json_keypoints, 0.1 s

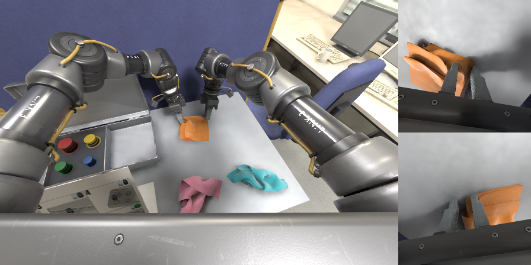R 607 -40 26, -23 12 -97, -96 -17 21, 24. L 584 87 25, -17 -19 -97, 96 17 -20, 23. Base. Head 0 56. Camera 121 0 600, 56 0 -83, 0 -100 0
{"right": {"points": [634.5, -54.3, 141.5, 628.1, -36.7, 21.0, 586.1, -44.1, 30.1]}, "left": {"points": [604.9, 110.3, 140.7, 604.9, 91.1, 20.4, 563.6, 83.9, 29.1]}, "base": [0.0, 0.0, 0.000], "head": [-0.002, 0.981]}

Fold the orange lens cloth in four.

{"right": {"points": [637.1, -53.6, 140.5, 633.9, -35.6, 19.3, 585.4, -44.1, 29.8]}, "left": {"points": [608.1, 109.6, 139.7, 611.6, 92.0, 18.4, 563.3, 83.4, 28.6]}}
